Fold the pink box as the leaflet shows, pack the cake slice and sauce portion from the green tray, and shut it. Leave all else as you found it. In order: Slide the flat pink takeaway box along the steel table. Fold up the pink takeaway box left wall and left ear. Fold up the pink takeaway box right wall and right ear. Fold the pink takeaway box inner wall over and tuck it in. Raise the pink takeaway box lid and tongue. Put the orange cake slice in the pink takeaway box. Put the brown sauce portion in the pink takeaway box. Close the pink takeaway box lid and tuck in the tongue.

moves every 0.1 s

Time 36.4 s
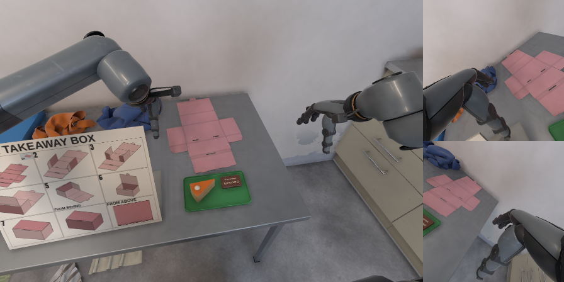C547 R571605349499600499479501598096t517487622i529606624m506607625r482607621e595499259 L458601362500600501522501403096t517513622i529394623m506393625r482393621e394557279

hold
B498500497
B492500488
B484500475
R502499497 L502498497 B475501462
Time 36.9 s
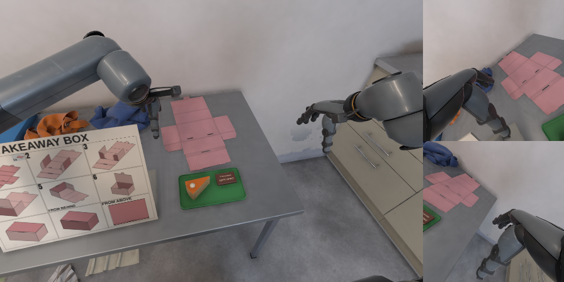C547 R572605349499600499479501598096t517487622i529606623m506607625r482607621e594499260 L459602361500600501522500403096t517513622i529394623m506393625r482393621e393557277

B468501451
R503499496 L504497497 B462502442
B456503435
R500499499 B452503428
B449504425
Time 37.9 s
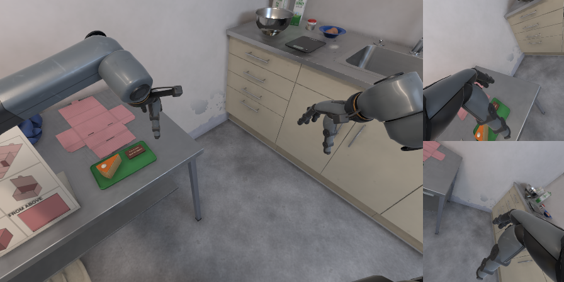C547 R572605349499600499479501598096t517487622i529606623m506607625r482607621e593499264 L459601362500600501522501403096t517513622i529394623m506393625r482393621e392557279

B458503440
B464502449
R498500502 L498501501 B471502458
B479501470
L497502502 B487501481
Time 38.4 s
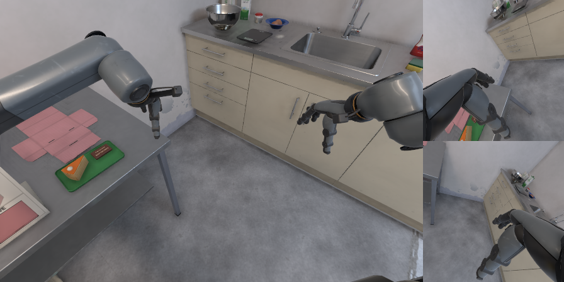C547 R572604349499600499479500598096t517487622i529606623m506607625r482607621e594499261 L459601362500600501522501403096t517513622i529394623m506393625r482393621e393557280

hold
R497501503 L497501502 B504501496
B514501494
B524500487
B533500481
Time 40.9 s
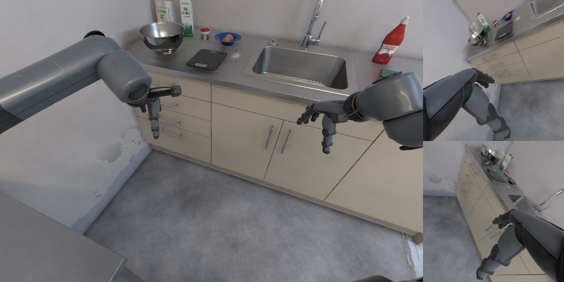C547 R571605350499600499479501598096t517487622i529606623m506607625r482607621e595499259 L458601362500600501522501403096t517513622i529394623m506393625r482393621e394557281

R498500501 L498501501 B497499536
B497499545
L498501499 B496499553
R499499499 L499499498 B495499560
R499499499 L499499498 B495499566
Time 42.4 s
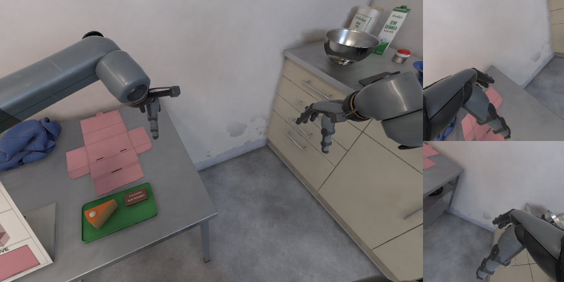C547 R571605350499600499479501598096t517487622i529606623m506607625r482607621e595499258 L458602361500600501522501403096t517513622i529394623m506393625r482393621e395557281

R501500499 B497499552
B497499543
B498499534
R501500500 L502500500 B498499525
B499499514
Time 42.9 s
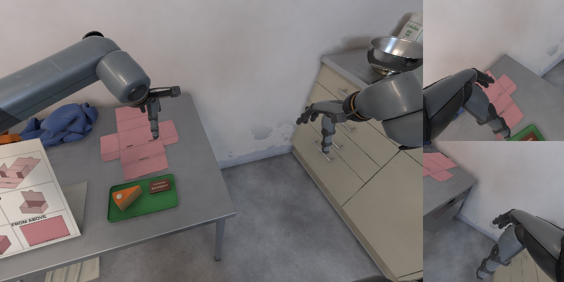C547 R571605349499600499479501598096t517487622i529606623m506607625r482607621e595499259 L458602361500600501522501403096t517513622i529394623m506393625r482393621e394557279

R502500499 L502500501
hold
hold
hold
hold
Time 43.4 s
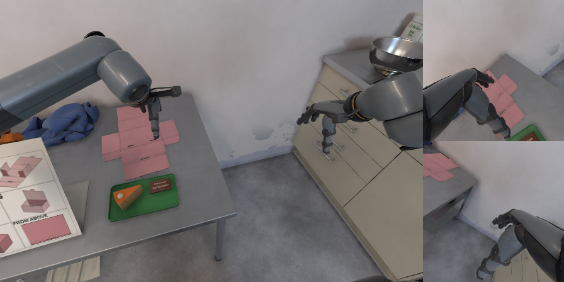C547 R571605349499600499479501598096t517487622i529606623m506607625r482607621e595499259 L458602362500600501522501403096t517513622i529394623m506393625r482393621e394557279

B500500500
L501500500500500499500
L505501499500499496500
L510502498500498492500e499501499
L515502497499496487500e498501498
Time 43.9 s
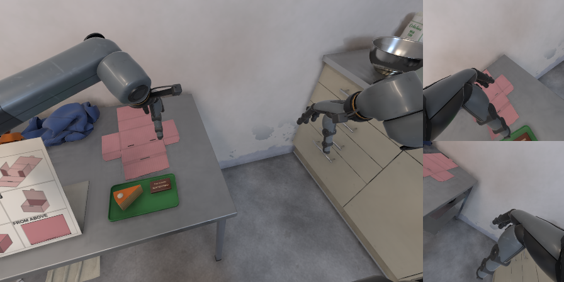C547 R571604349499600499479501598096t517487622i529606623m506607625r482607621e594499259 L462602361508600501524499403096t517513622i529394623m506393625r482393621e394557278

L520501496498495482500e498503498
L526500495497493476500e497505497
L530498494496490472500e496505496
L533492493494488467500e496506495
L534488493492485462500e496507494
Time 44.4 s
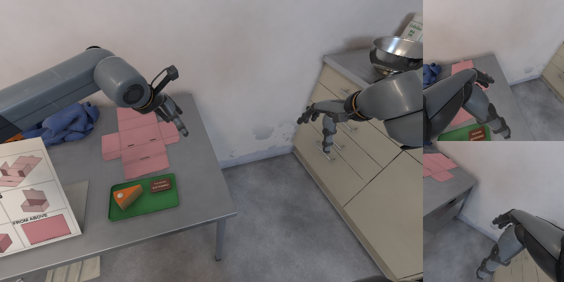C547 R571604349499600499479501598096t517487622i529606623m506607625r482607621e594499259 L479599358556583499535476409096t517513622i529394623m506393625r482393621e392559277

L533482495489482458500e495508493
L531475498485480455500e495509493
L526469501481477451500e495510493
L519462506477474447500e494509492
L509459512474473445500e495510492
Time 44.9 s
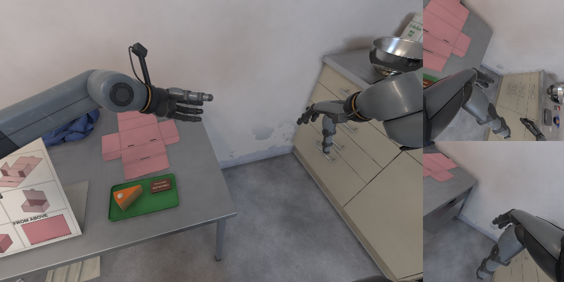C547 R571605349499600499479501598096t517487622i529606623m506607625r482607621e595499259 L495580360598512518520421442096t517513622i529394623m506393625r482393621e390564273

L497457519470472443500e495510492
L485460525466471440500e496511492
L474466530463471438500e496511492
L463475533462471437500
L453487535460471436500
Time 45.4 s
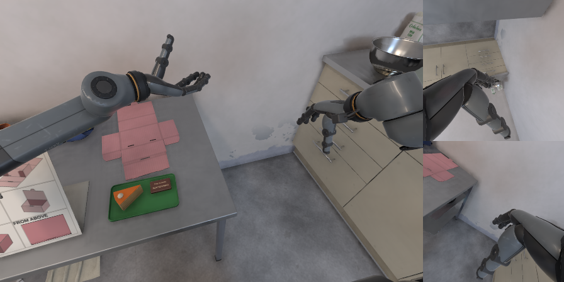C547 R571605349499600499479501598096t517487622i529606623m506607625r482607621e595499259 L480561377545456578438422491096t517513622i529394623m506393625r482393621e388568270

L447499535460471435500
L444515532461471435500
L443529527462471436500
L445540520464470438500e500510496
L449549512466468441500e500507497
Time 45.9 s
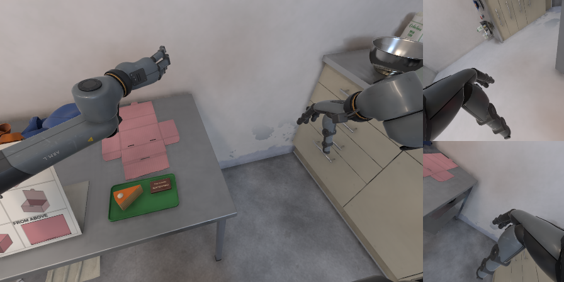C547 R571604349499600499479501598096t517487622i529606623m506607625r482607621e595499259 L448576392470518594407517467096t517513622i529394623m506393625r482393621e387573267

L454555504468467445500e500507497
L461559496470467449500e501507497
L468560489473467454500e501507497
L474558484475467459500e501506497
L479555480477468465500e500506498
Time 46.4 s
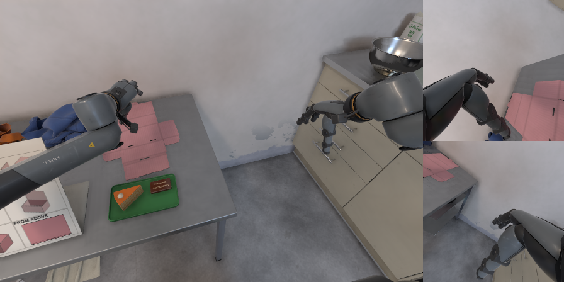C547 R571605349499600499479501598096t517487622i529606623m506607625r482607621e595499259 L430610386475585545477540411096t517513622i529394623m506393625r482393621e388577265

L483549478479470471500e500505498
L487543476481473476500e500504498
L492535477484476481500e501503498
L495529479486480485500e501503499
L496523483489484489500e501502499
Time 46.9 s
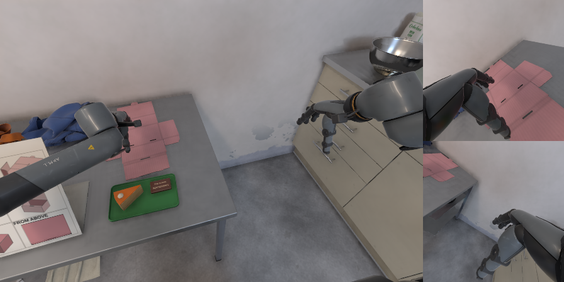C547 R571605349499600499479501598096t517487622i529606623m506607625r482607621e595499259 L425630373499599510530510405096t517513622i529394623m506393625r482393621e388580264

L497517487492488492500e500501500
L499510491495492495500
L499504496497496498500
L500500499
hold
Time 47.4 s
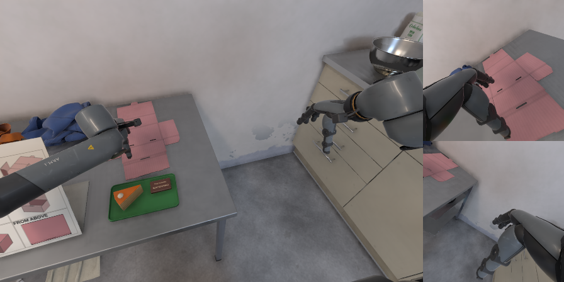C547 R571604349499600499479501598096t517487622i529606623m506607625r482607621e595499259 L425634370505600503540501409096t517513622i529394623m506393625r482393621e388580264

hold
L500500500
L500511500
L499530500
L500544500
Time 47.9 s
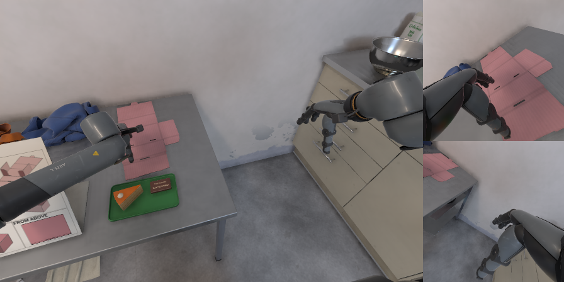C547 R571604349499600499479501598096t517487622i529606623m506607625r482607621e595499259 L425642370504600503540501408096t517513622i529394623m506393625r482393621e389583264

L499545500501500501500
L500538499e508514500
L500527499
L500516500
L501509499
